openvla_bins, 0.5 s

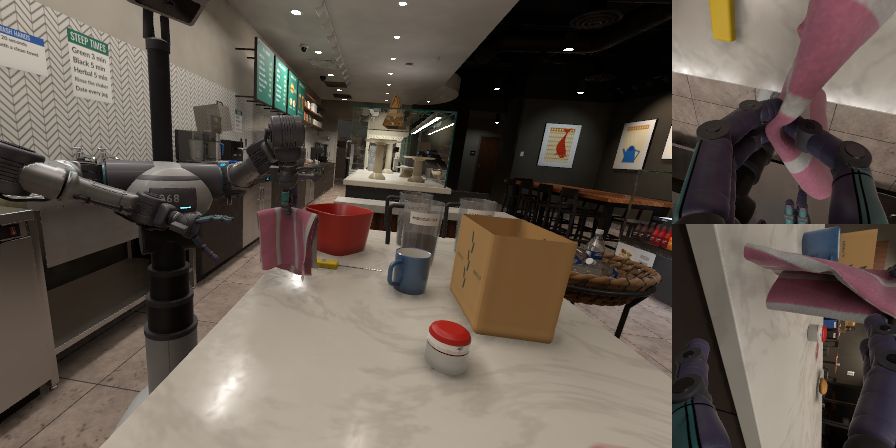R -261 33 701, 91 40 11, 41 -88 -24, 83, tips 0 -50 96, 8 49 97, -8 49 97. L -104 -29 685, -4 88 47, -14 46 -88, 0, tips 0 4 93, 8 -5 95, -8 -5 95. Camera 1176, 8 -97 -22

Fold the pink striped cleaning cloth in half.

128 128 128 128 128 128 255 128 128 128 128 128 128 128 128 128 128 128 128 129 128 129 0 128 128 128 128 128 128 128 128 128
